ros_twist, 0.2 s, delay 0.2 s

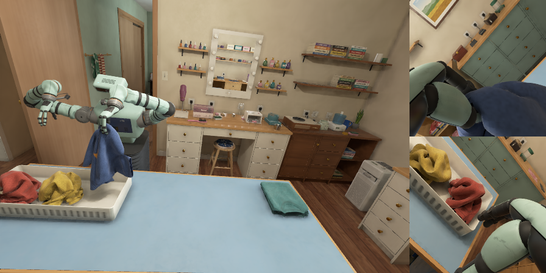R 368 -294 1065, 0 0 -100, 100 0 0, 81, tips 13 -10 103, 18 89 104, 3 89 105. L 648 130 1154, 26 -3 -97, -96 8 -26, 0, tips 12 -31 105, 18 -43 106, 4 -43 106. Base. Camera 1426 478 1514, -91 11 -41, 7 99 11

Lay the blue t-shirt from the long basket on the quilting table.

right_twist: {linear: {x: 0.003, y: 0.007, z: 0.001}, angular: {x: 0.06, y: -0.09, z: 0.09}}
right_gripper: {position: 0.081}
right_thumb: {thumb_x: 0.000, thumb_y: 0.000, thumb_z: 0.000}
right_index: {index_x: 0.000, index_y: 0.000, index_z: 0.000}
right_middle: {middle_x: 0.000, middle_y: 0.000, middle_z: 0.000}
left_twist: {linear: {x: -0.009, y: -0.008, z: 0.016}, angular: {x: 0.01, y: -0.02, z: -0.02}}
left_gripper: {position: 0.000}
left_thumb: {thumb_x: 0.000, thumb_y: 0.000, thumb_z: 0.000}
left_index: {index_x: 0.000, index_y: 0.000, index_z: 0.000}
left_middle: {middle_x: 0.000, middle_y: 0.000, middle_z: 0.000}
cmd_vel: {linear: {x: 0.000, y: 0.000}, angular: {z: 0.00}}
